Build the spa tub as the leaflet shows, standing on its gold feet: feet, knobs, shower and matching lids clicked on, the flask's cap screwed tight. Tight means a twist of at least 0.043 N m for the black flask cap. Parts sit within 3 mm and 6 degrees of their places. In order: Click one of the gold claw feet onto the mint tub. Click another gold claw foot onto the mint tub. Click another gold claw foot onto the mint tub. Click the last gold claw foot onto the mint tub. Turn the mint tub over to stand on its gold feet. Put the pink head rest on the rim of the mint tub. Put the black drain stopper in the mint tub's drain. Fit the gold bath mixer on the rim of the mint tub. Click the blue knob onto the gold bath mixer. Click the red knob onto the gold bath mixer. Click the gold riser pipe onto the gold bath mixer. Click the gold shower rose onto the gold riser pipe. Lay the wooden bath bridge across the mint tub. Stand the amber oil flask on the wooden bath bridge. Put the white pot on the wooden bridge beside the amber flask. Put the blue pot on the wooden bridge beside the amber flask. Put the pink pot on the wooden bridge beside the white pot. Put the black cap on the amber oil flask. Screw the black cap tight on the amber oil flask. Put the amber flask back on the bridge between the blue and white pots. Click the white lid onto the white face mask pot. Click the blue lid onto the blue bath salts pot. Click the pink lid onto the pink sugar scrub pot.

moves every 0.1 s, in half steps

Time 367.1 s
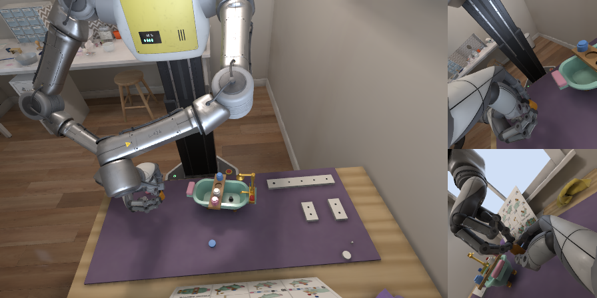C546 R436668360600507504504499400017t516533634i526566635m508566635r489546560e330612425 L436657360500600500499500400007t516463635i526440635m507441635r488454560e502580378

Rt501530488 L502498504500538498500t497490497
Rt501530488 L502498504498538498500t497490497
Rt501530488 L502498502498538500500t497490497
Rt501530488 L502498502500540500500t497490497
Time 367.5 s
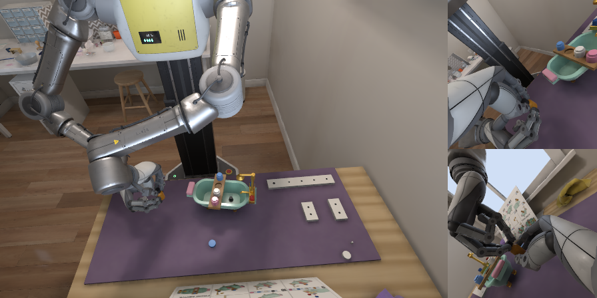C546 R436668360600507504504499400017t516533634i526566635m508566635r489546560e330612425 L436657360500600500470500405007t516463635i526440635m507441635r488454560e495579378

Rt501530488 L502498504500540500500t497490497
Rt501530488 L502498504498538500500t497490497e470488498
Rt501530488 L502496502498538500500t497490497
Rt501530488 L502496502498538500500t497490497e472474494
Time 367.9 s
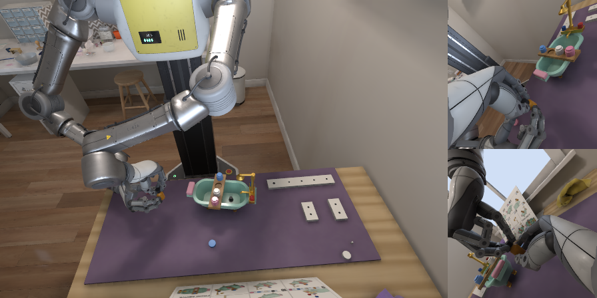C546 R436668360600507504504499400017t516533634i526566635m508566635r489546560e330612425 L436657360500600500444500417007t516463635i526440635m507441635r488454560e490576378

Rt501530488 L502498502500538498500t497490497
Rt501530488 L502498502500532498500t497490497e476482498
Rt501530488 L502498502500524500500t497490497
Rt501530489 Lt497490497
